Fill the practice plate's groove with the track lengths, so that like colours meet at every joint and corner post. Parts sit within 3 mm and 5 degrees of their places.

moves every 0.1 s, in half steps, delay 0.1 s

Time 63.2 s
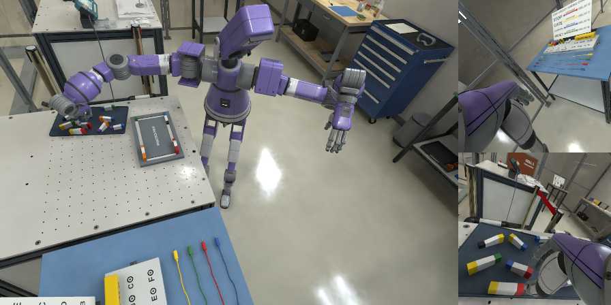C549 R342722482483599503521501598027t515525625i524568626m507567625r490540566e395659507 L614656413500600500518500598096t515512623i521394624m504394625r487393622e642660483

R479524529500500500500
R489518515
hold
hold
hold
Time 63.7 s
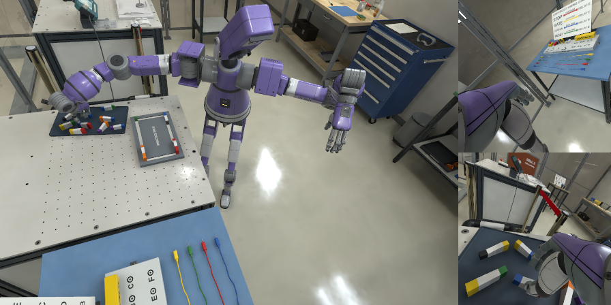C549 R337727490484599503521501598027t515525625i524568626m507567625r490540566e394661509 L614656413500600500518500598096t515512623i521394624m504394625r487393622e642660483

R505508496
R507520495
R505536496
R502546499t500504500i500496500m500497500
R502538499t500505499i500497499m500498499
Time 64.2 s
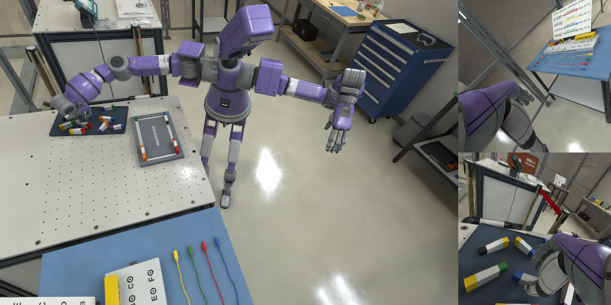C549 R338731489483599503521501598027t515525625i524568626m507567625r490540566e395662508 L614656413500600500518500598096t515512623i521394624m504394625r487393622e642660483

R500522500t500509498i500495499m499496499r500500497
R499508498t500502500i500498500m500499500r499500500
Rt500504499i500497500m500498500r500500499
R500500500t500497501i500500501m500500501r500500502
Rt500501500i500498500m500498500
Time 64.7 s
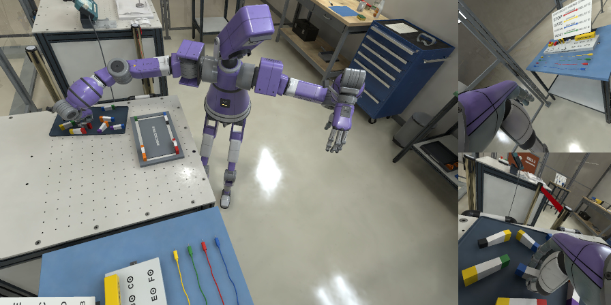C549 R338736489483599503521500598016t515533624i524563625m506564625r490540565e395664506 L614656413500600500518500598096t515512623i521394624m504394625r487393622e642660483

Rt500502501i500495500m500496500
Rt500504500i500494500m500495500
Rt500504500i500495500m500495500
Rt499500500i500500499m500498500
Rt500506499i499497499m500499499r500500499
Rt501509497i499496498m500498498r500500497
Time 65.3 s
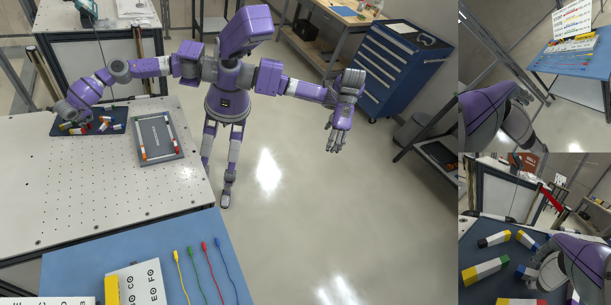C549 R338736489483599503521501598012t515532625i524559626m506559626r490540566e395664506 L614656413500600500518500598096t515512623i521394624m504394625r487393622e642660483

hold
Ri499495499m500496499r500500497
Rr500500497
hold
R500498500r500500497
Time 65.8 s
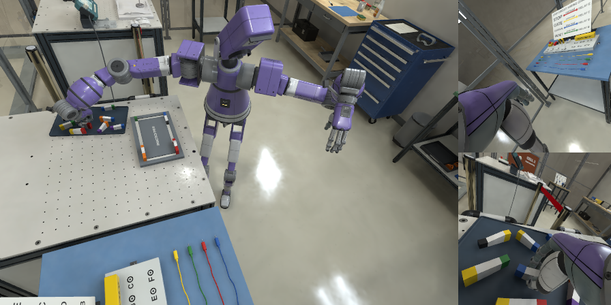C549 R338736489483599503521501598010t515534624i523559626m507560625r490540562e395664506 L614656413500600500518500598096t515512623i521394624m504394625r487393622e642660483

R500482500
R500462500
R500440500t501508498r500501498
R505426496500498500500
R526430473500496500500
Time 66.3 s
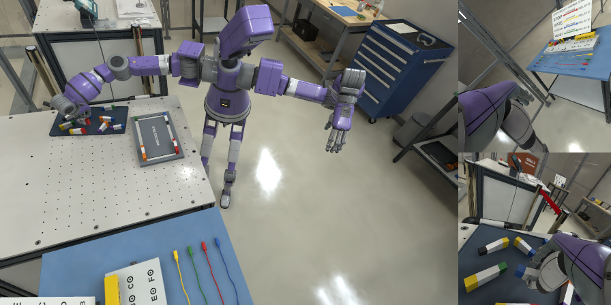C549 R338727489483599503521501598010t515534624i523558626m507559626r490541558e394661509 L614656413500600500518500598096t515512623i521394624m504394625r487393622e642660483

R550442447500492500500r500501499
R573462423502488499500e501482491
R586482416502488499500e503482475
R598492414502486499500e505490468
R602498419500486500500e506496470
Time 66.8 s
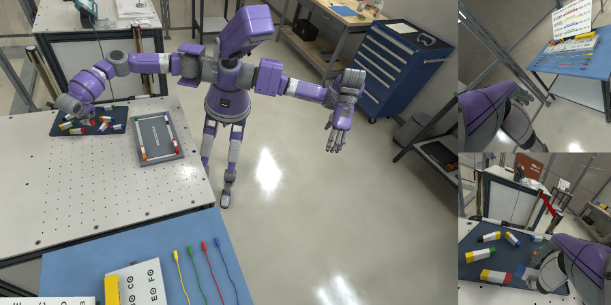C549 R354716472483598502512500599010t515534624i523558626m507559626r490542557e394656510 L614655413500600500518500598096t515512623i521394624m504394625r487393622e642660483

R606502425499486498500e507496467
R610502430499486498500e508494460
R615500437501484497500e511488457
R617502443501484497500e515484449
R621502447499484498500e518480446
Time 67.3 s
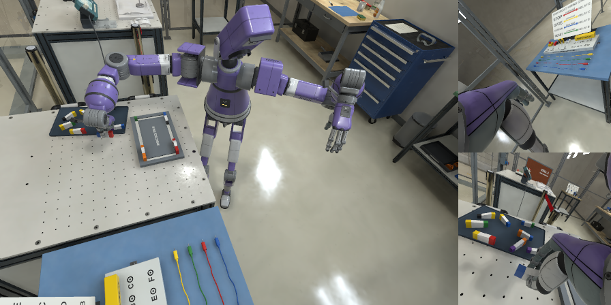C549 R382716455482598500498500600010t515534624i523558626m507559626r490542557e396655501 L614656413500600500518500598096t515512623i521394624m504394625r487393622e642660483

R622502456499484498500e522476445
R626502465501484497500e525476443
R629500472501484497500e529478442
R631502480501482497500
R631502489501482497500e537486439
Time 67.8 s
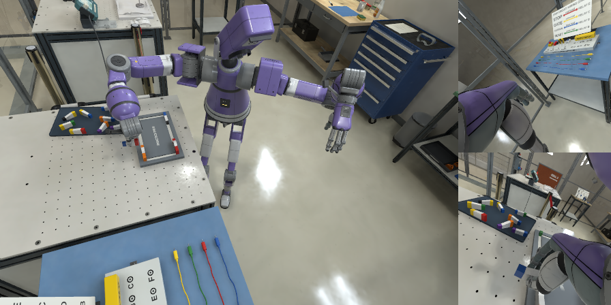C549 R414716445482598497484500599010t515534624i523558626m507559626r490542557e402649486 L614656413500600500518500598096t515512623i521394624m504394625r487393622e642660483

R634504498501480497500e544476436
R629504507499480498500e549480437
R615514514501482497500e545492444
R594526516501486497500m499496498
R563536513501492497500
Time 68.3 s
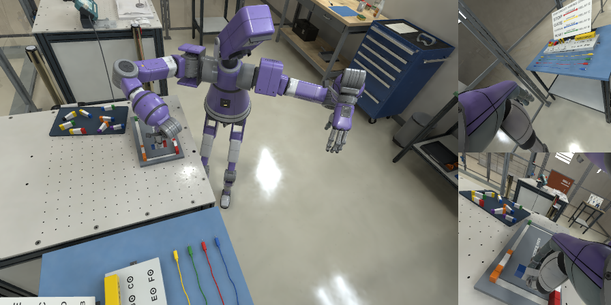C549 R445718446483598494467500594010t515534624i523558626m507559626r490542557e413645471 L614656413500600500518500598096t515512623i521394624m504394625r487393622e642660483

R533538509501496497500
R511524502
hold
hold
hold
R501506502503502503500
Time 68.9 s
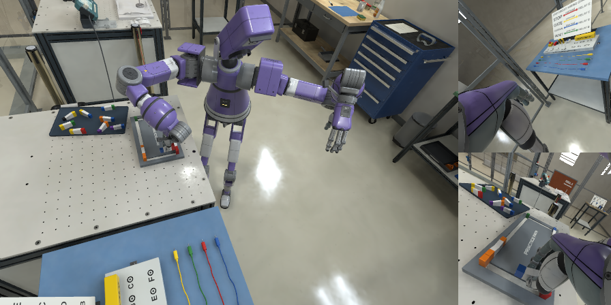C549 R452724447484599494464500593010t515534624i523558626m506559625r490542557e418648465 L614656413500600500518500598096t515512623i521394624m504394625r487393622e642660483

R501514504507504508500
R503524503
R503530501501502504500
R503532501
R503530501
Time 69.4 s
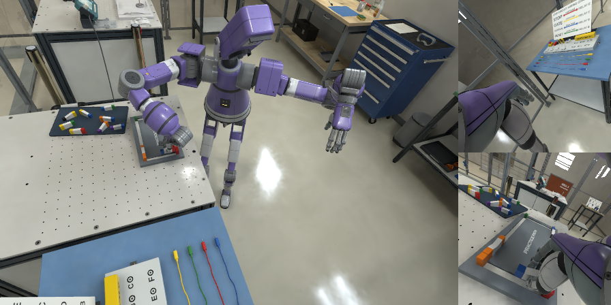C549 R452728448480598498466495594010t515534624i523558626m506559625r490542557e420651463 L614656413500600500518500598096t515512623i521394624m504394625r487393622e642660483

R503526501
R503518501
R503512501
R503508501
R503506501
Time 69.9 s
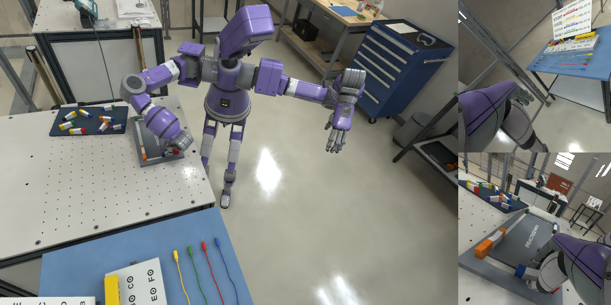C549 R453734448480598498467496594010t515534624i523558626m506559625r490542557e421655461 L614656413500600500518500598096t515512623i521394624m504394625r487393622e642660483

R503502501
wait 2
Rt500504499i500498499m500498499
Rt499500500i500499500m500499500
Rt500499500i500501500m500501500
Rt500498500i500502500m500502500
Rt500498500i500503500m500503500
Rt500497500i500503500m500503500
